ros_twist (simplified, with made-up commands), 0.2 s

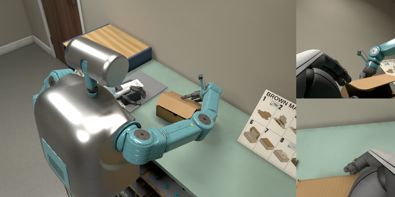R 618 -10 107, -34 76 -56, 81 -8 -59, 90, tips 16 -6 125, 21 97 127, 4 101 126. L 389 124 153, 46 -77 -45, -65 5 -76, 31, tips 16 -26 123, 21 -70 125, 4 -75 125. Base. Camera -326 -693 1146, 51 54 -67, 73 -69 0

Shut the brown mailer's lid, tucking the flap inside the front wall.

right_twist: {linear: {x: -0.065, y: -0.027, z: 0.006}, angular: {x: 0.02, y: 0.10, z: -0.09}}
right_gripper: {position: 0.083}
right_thumb: {thumb_x: -0.001, thumb_y: 0.041, thumb_z: 0.010}
right_index: {index_x: 0.000, index_y: -0.024, index_z: 0.010}
right_middle: {middle_x: 0.000, middle_y: -0.012, middle_z: -0.002}
left_twist: {linear: {x: -0.046, y: -0.018, z: 0.036}, angular: {x: 0.17, y: 0.08, z: -0.03}}
left_gripper: {position: 0.037}
left_thumb: {thumb_x: -0.007, thumb_y: 0.096, thumb_z: 0.023}
left_index: {index_x: 0.000, index_y: -0.056, index_z: 0.013}
left_middle: {middle_x: 0.000, middle_y: -0.012, middle_z: 0.011}
cmd_vel: {linear: {x: 0.000, y: 0.000}, angular: {z: 0.00}}
